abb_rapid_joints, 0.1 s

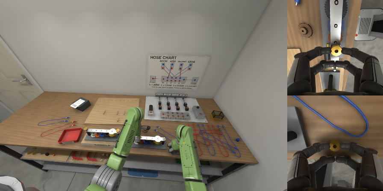R joints 3 -30 66 64 137 123 -134, 430 -218 3, 0 0 -100, -4 -100 0, 19, tips 19 -17 130, 18 18 131, -18 8 127, -18 -8 127. L joints -19 -4 50 69 117 151 133, 487 62 85, 0 0 -100, -100 4 0, 19, tips 18 20 130, 18 -15 131, -18 -7 127, -18 7 127. Torso joints 777. Base. Camera 119 2 775, 77 3 -63, 3 -100 0
T_ROB_R: MoveAbsJ [3.4,-30.4,65.7,64.1,137.4,122.9,-133.8], vmax, fine, tool0;
T_ROB_R: g_MoveTo 19.0;
T_ROB_R: Set_thumb [19.0,-17.5,130.4];
T_ROB_R: Set_index [18.4,17.5,130.5];
T_ROB_R: Set_middle [-18.4,8.0,126.7];
T_ROB_R: Set_ring [-18.4,-8.0,126.8];
T_ROB_L: MoveAbsJ [-18.6,-4.4,50.2,68.6,116.8,151.3,133.2], vmax, fine, tool0;
T_ROB_L: g_MoveTo 19.0;
T_ROB_L: Set_thumb [18.2,20.1,130.4];
T_ROB_L: Set_index [18.4,-14.9,130.7];
T_ROB_L: Set_middle [-18.4,-6.9,127.3];
T_ROB_L: Set_ring [-18.4,6.9,127.3];
Set_torso [777.3];
Set_base [0.0,0.0,0.0];

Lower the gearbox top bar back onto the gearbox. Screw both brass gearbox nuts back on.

T_ROB_R: MoveAbsJ [3.3,-28.8,63.1,70.2,132.0,131.4,-139.1], vmax, fine, tool0;
T_ROB_R: g_MoveTo 4.0;
T_ROB_R: Set_thumb [18.9,-11.7,127.5];
T_ROB_R: Set_index [18.4,8.2,126.6];
T_ROB_R: Set_middle [-18.4,7.7,126.7];
T_ROB_R: Set_ring [-18.4,-7.7,126.8];
T_ROB_L: MoveAbsJ [-16.7,-7.3,57.0,66.3,112.8,156.0,134.8], vmax, fine, tool0;
T_ROB_L: g_MoveTo 4.3;
T_ROB_L: Set_thumb [18.3,14.0,127.6];
T_ROB_L: Set_index [18.4,-5.8,126.3];
T_ROB_L: Set_middle [-18.4,-5.0,126.1];
T_ROB_L: Set_ring [-18.4,5.0,126.2];
Set_torso [780.9];
Set_base [0.1,0.1,0.0];
